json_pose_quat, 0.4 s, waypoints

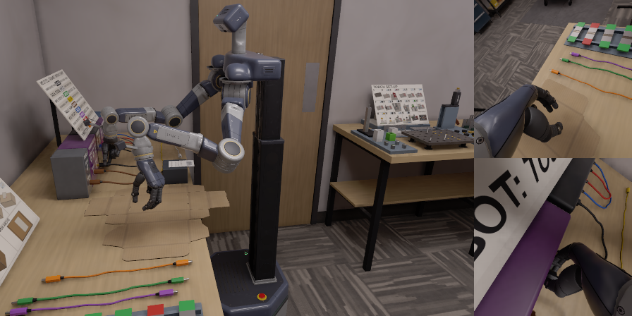R 640 -93 55, 16 41 -90, -5 -91 -42, 16, tips 16 30 125, 23 60 125, 7 61 126, -10 43 56, -22 42 51. L 442 509 143, 39 -2 -92, 77 -54 34, 28, tips 15 -25 124, 24 -68 125, 6 -69 125, -10 -40 66, -21 -39 59. Base. Camera 350 1539 667, -19 -92 -35, -98 20 2
{"right": {"position": [0.640, -0.093, 0.055], "rotation": [0.214, -0.973, 0.041, -0.073], "gripper": 0.016, "thumb": [0.016, 0.030, 0.125], "index": [0.023, 0.060, 0.125], "middle": [0.007, 0.061, 0.126], "ring": [-0.010, 0.043, 0.056], "little": [-0.022, 0.042, 0.051]}, "left": {"position": [0.442, 0.509, 0.143], "rotation": [0.104, 0.861, 0.467, 0.172], "gripper": 0.028, "thumb": [0.015, -0.025, 0.124], "index": [0.024, -0.068, 0.125], "middle": [0.006, -0.069, 0.125], "ring": [-0.010, -0.040, 0.066], "little": [-0.021, -0.039, 0.059]}, "base": [0.000, 0.000, 0.000]}

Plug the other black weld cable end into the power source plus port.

{"right": {"position": [0.643, -0.093, 0.056], "rotation": [0.215, -0.973, 0.037, -0.073], "gripper": 0.000, "thumb": [0.017, 0.048, 0.119], "index": [0.022, 0.052, 0.123], "middle": [0.006, 0.051, 0.122]}, "left": {"position": [0.441, 0.509, 0.143], "rotation": [0.104, 0.858, 0.472, 0.171], "index": [0.023, -0.068, 0.125]}, "base": [0.000, 0.000, 0.001]}
